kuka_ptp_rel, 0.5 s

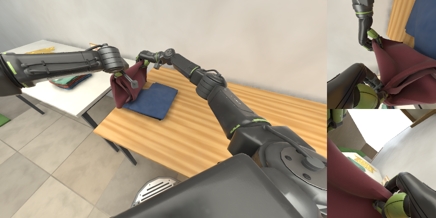R joints 77 23 -66 37 129 -36 -66, 765 -137 166, 45 42 -79, 57 55 61, 1, tips 23 42 123, 20 60 126, 4 56 125, -13 51 122, -28 53 109. L joints 109 11 -108 85 53 -64 28, 626 10 217, 50 49 -71, -70 71 0, 0, tips 18 -46 122, 16 -60 126, 4 -54 125, -13 -50 122, -28 -52 109. Torso joints 365. Base. Head -22 50. Camera 96 -30 529, 59 -24 -77, -38 -93 0

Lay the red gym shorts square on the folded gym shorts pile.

R: PTP_REL {A1 -3.19, A2 3.81, A3 1.04, A4 6.02, A5 -0.10, A6 1.91, A7 -0.16}
R: GRIP(0.0)
L: PTP_REL {A1 -1.24, A2 -1.81, A3 -0.22, A4 2.02, A5 -2.16, A6 -2.15, A7 3.88}
